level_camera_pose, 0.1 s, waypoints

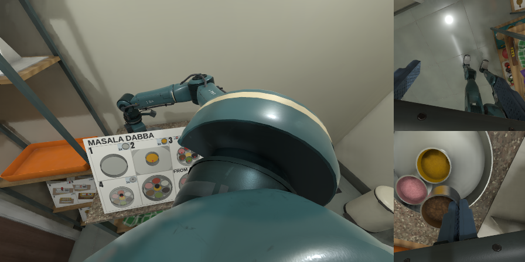R -271 500 472, 0 100 0, 65 0 -76, 3. L -508 179 -218, 0 100 0, 41 0 91, 110. Base. Head -66 43. Camera 1442, 0 68 73, 100 0 0
R432625368500600500565500424003 L373545196500600500541500591110 B500500500 E500500

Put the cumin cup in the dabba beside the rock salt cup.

R431626368499600500565501424000 E501500
